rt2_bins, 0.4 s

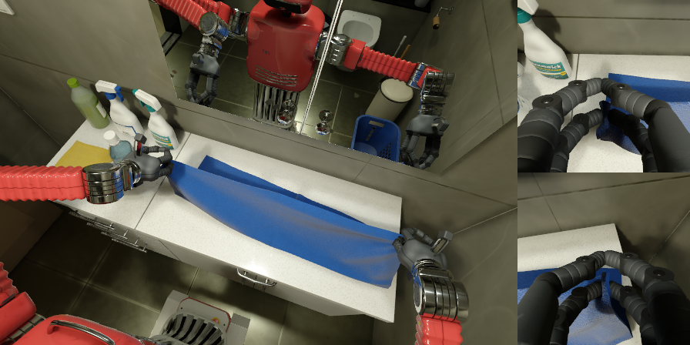R 578 -561 252, 74 -13 -67, -17 -99 1, 0, tips 18 -3 147, 18 6 148, -18 7 148, -18 -8 147. L 580 161 253, 75 0 -66, -1 -100 0, 0, tips 19 2 147, 18 -7 148, -18 -6 147, -18 11 147. Camera 257 -206 922, 48 11 -87, 32 -95 5

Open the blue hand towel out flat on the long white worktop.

0 78 125 190 128 122 127 255 128 128 128 128 128 128 128 128 128 128 128 128 77 132 189 128 120 128 255 128 128 128 128 128 128 128 128 128 128 128 128
